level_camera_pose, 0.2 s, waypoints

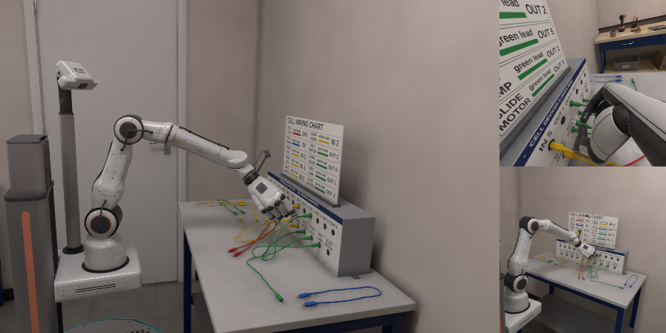R 180 447 1322, 65 71 27, 29 9 -95, 0, tips 23 52 155, 26 77 157, 9 65 88, -15 62 79, -31 60 72. Base. Camera 573, 1 20 98, 100 -4 0
R545612580565571527529509405000t500500500i500500500m500500500r500500500l500500500 B500500500

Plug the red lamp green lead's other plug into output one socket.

R545612580561575525528509405000t503511495i503490494m500500499l501500500
